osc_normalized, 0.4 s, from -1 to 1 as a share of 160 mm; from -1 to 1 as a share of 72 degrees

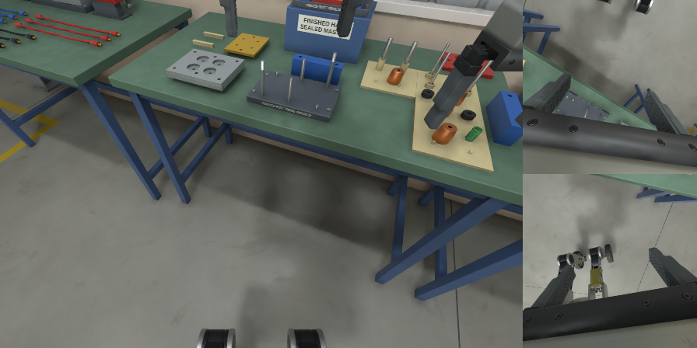R 359 -280 222, 0 0 -100, 0 -100 0, 110. L 402 -28 315, 0 0 -100, 0 100 0, 110. Base. Head 0 52. Camera 114 1 417, 62 0 -79, 0 -100 0

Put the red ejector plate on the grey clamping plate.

[-0.003, -0.002, 0.002, 0.000, 0.000, 0.000, -1.00, 0.002, -0.004, 0.002, 0.000, 0.000, 0.000, -1.00, 0.234, -0.015, -0.093, 0.000, 0.000]
